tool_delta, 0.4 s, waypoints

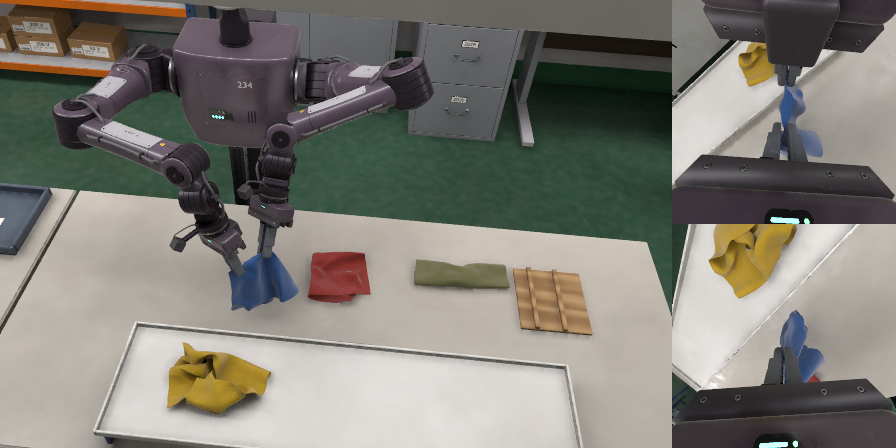R -188 1096 907, 31 94 -13, -66 31 69, 3. L -131 1096 965, -15 84 -52, -66 31 69, 9. Base. Camera 2130, 2 72 69, 100 -3 0

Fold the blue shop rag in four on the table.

R521521490504509527503 L524500511487509524497
